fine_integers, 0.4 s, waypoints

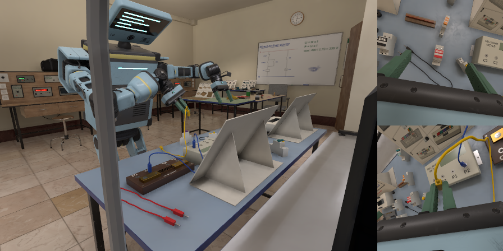R 423 96 227, 58 32 -75, -12 -88 -47, 11. L 414 447 244, 50 0 -87, 0 -100 0, 110. Base. Camera 1098 -587 390, -68 70 -24, 72 69 -1
42277,9598,22695,-25752,3560,-7809,1088,41449,44694,24403,-30325,-40,-8119,11000,0,0,0

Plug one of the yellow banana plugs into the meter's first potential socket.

46933,11878,16473,-27186,-2570,-12073,0,41456,44686,24398,-30331,-37,-8120,11000,4,9,0
